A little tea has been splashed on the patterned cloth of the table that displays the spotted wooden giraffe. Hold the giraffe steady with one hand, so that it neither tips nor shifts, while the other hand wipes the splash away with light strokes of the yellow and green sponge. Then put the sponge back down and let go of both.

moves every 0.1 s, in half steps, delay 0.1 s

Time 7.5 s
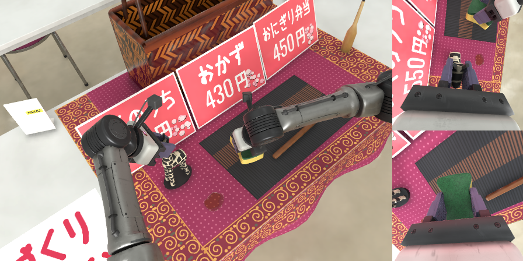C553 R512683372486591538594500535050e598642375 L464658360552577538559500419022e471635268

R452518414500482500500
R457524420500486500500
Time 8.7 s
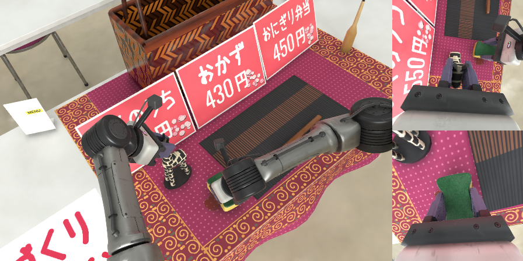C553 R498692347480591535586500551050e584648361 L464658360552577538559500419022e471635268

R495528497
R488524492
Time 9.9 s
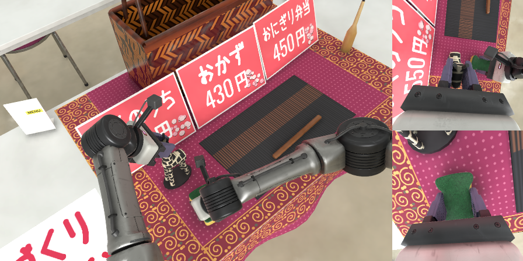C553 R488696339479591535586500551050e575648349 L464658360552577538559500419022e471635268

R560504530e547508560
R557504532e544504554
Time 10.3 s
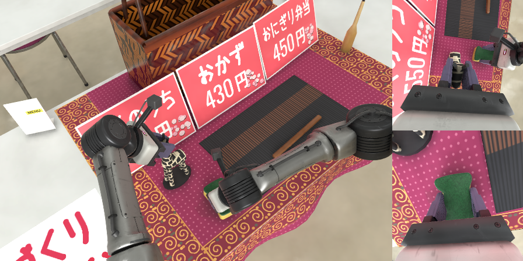C553 R498696345479591535586501551050e583649359 L464658360552577538559500419022e471636268

R474504507
R452504494
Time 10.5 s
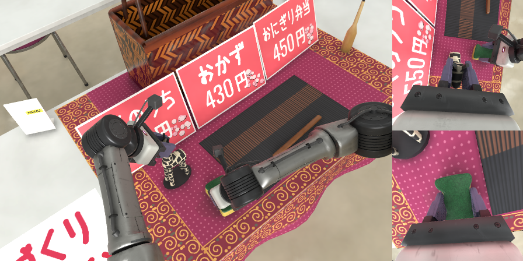C553 R494697346480592535586500551050e582649358 L464658360552577538559500419022e471635268

R440502480
R441502472
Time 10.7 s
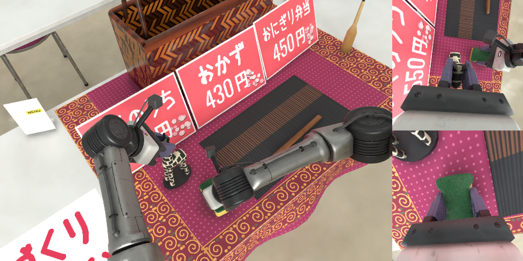C553 R488697344480592535586500550050e577648352 L464658360552577538559500419022e471635268

R460502469
R485502476
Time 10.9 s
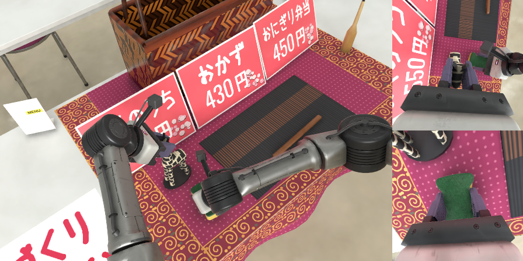C553 R485697341480592535586500550050e573647347 L464658360552577538559500419022e471636268

R516504488
R543504497e530508540
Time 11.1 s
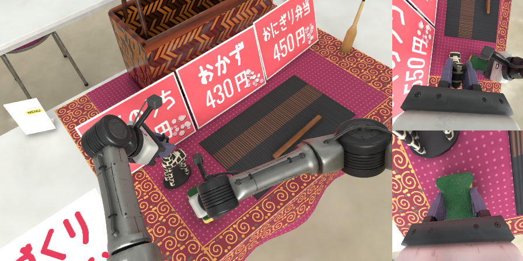C553 R486696340480591535586500551050e573647347 L464658360552577538559500419022e471636268

R559504513e544508557
R563504527
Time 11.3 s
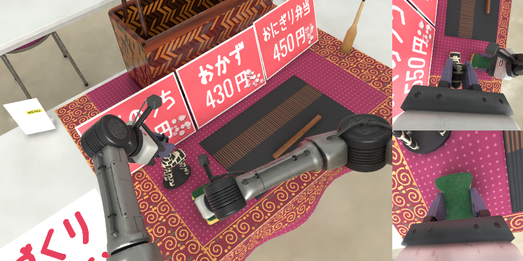C553 R491696341479591535586500551050e578648353 L464658360552577538559500419022e471635268

R552506532
R532504528
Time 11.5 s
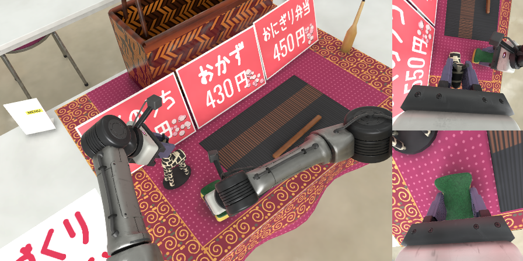C553 R497696344479591535586501551050e582649358 L464658360552577538559500419022e471635268

R497504518
R469504511
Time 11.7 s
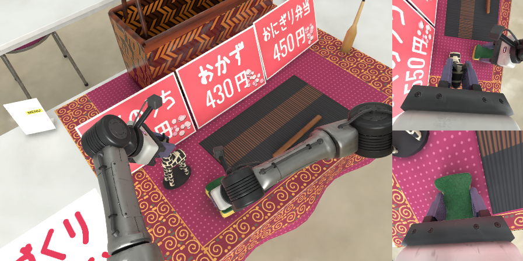C553 R497697346479591535586500551050e583649359 L464658360552577538559500419022e471635268

R449504494
R441502477
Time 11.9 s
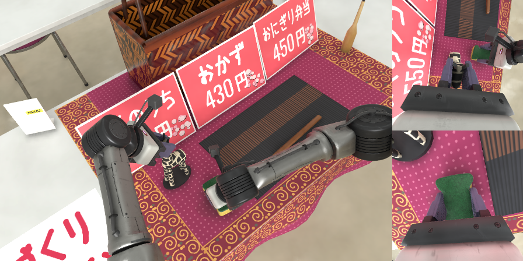C553 R491697345480592535586500550050e579648355 L464658360552577538559500419022e471635268

R447502469
R461502470
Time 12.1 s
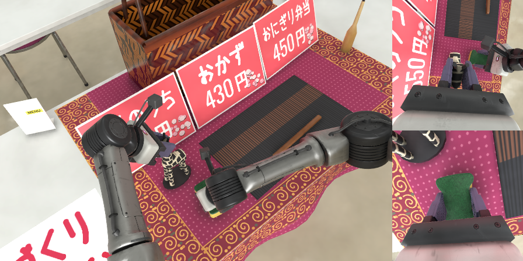C553 R487697343480592535586500550050e574647349 L464658360552577538559500419022e471635268

R490504482
R519504494
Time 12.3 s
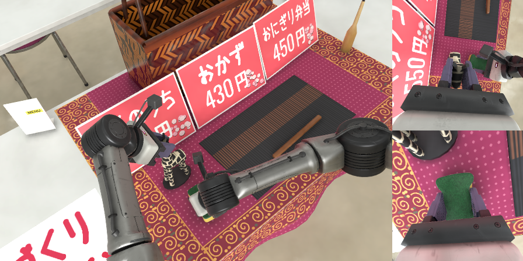C553 R485696341480591535586500550050e573647346 L464658360552577538559500419022e471635268

R543504513e532506546
R558504527500500500500e544506560
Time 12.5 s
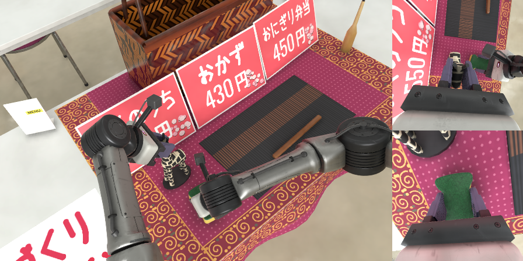C553 R488696341479591535586500551050e576648350 L464658360552577538559500419022e471636268

R561502534e547504560
R554498532
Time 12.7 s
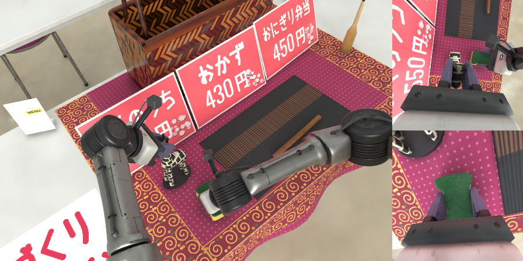C553 R495696345479591535586501551050e581648357 L464658360552577538559500419022e471635268

R538478528
R524458527
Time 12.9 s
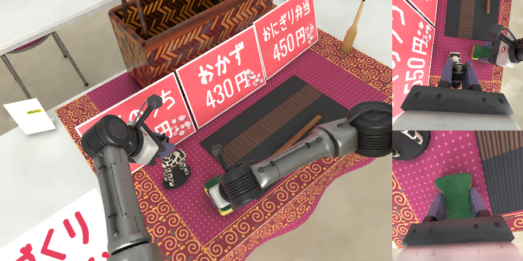C553 R499695347479591535586500551050e584648361 L464658360552577538559500419022e471635268

R523446541500506500500
R535452562500512500500
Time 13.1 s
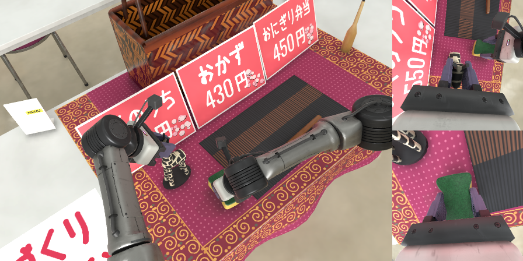C553 R501689351479591535587500550050e586646364 L464658360552577538559500419022e471635268

R545466583500518500500
R551482593499520498500e548486546
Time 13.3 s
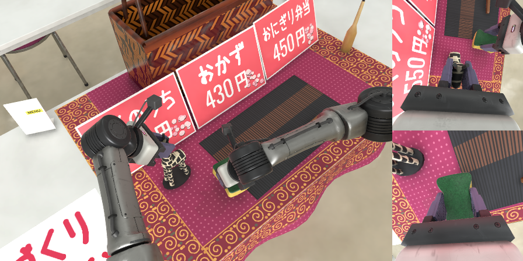C553 R505685359481591536590501544050e591644369 L464658360552577538559500419022e471635268

R550488591499520498500e551486543
R547488581500518500500
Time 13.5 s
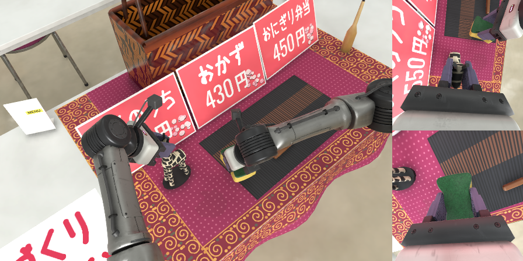C553 R511684369485592537593500537050e597643374 L464658360552577538559500419022e471635268

R533492559502512499500
R521496537502508499500
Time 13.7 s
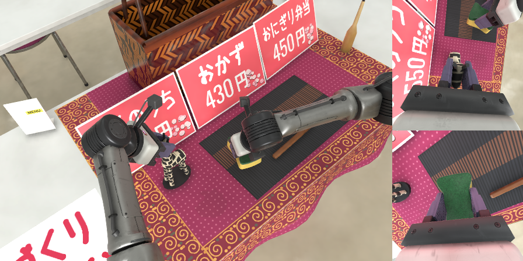C553 R515683376487591538594500533050e600642377 L464658360552577538559500419022e471635268

R509498516
hold
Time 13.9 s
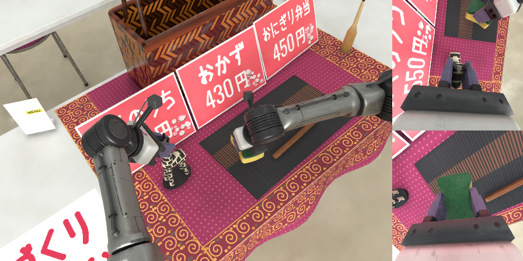C553 R516683378487591539595500531050e602642378 L464658360552577538559500419022e471635268

hold
R505500512500502500500
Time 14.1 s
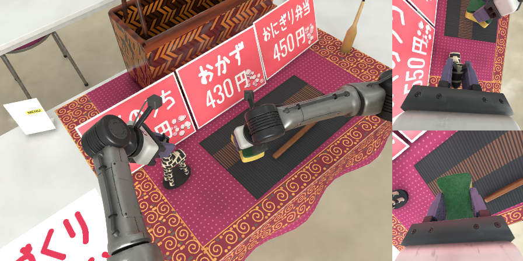C553 R516683378487591539595500531050e602642378 L464658360552577538559500419022e471635268

R515500527500506500500
R529500552500510500500
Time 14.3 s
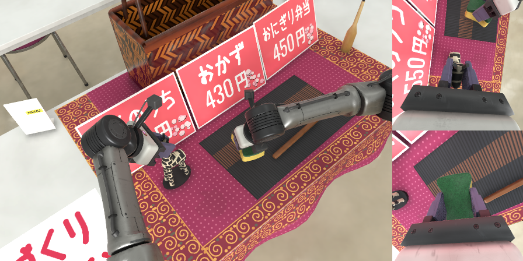C553 R518683382488591539596500528050e603642378 L464658360552577538559500419022e471635268

R540500571500514500500
R550502589500516500500e548492528
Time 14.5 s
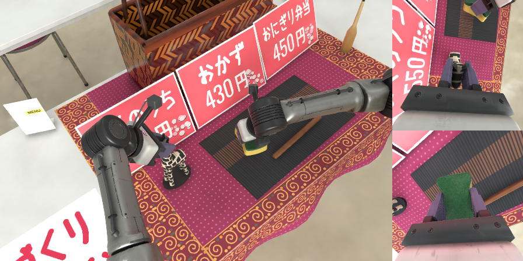C553 R522683390491591539597500523050e607642381 L464658360552577538559500419022e471635268

R554502596500518500500e549492526
R554500599500520500500e544490523
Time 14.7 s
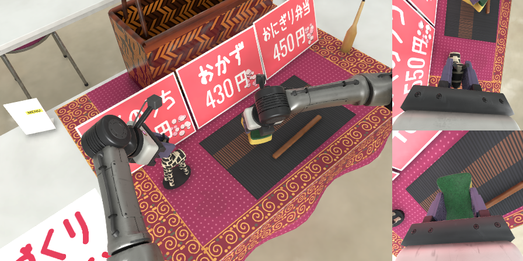C553 R527683398492591540598500519050e612641383 L464658360552577538559500419022e471635268

R554500596500520500500e540494518
R554500596500520500500e536490517
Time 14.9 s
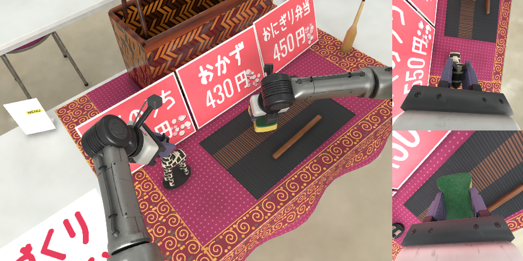C553 R534683410496591540600500509050e616640385 L464658360552577538559500419022e471635268

R553504595500518500500
R545514580500516500500
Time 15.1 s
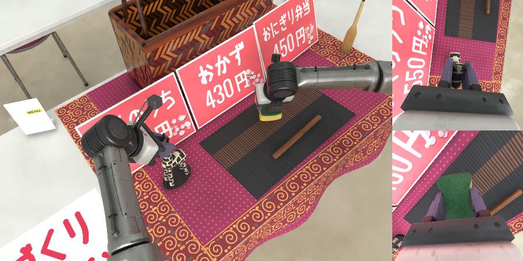C553 R539683420499592540600500503050e620639387 L464658360552577538559500419022e471635268

R533526559502512499500
R518540532
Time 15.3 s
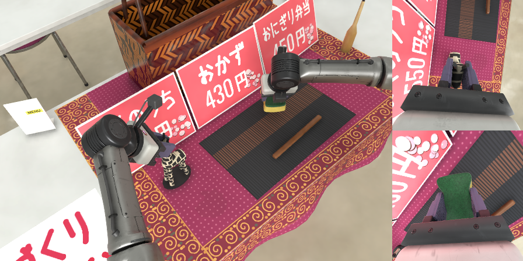C553 R542687426501591540600500499050e621640387 L464658360552577538559500419022e471635268

R506550510
R501546502
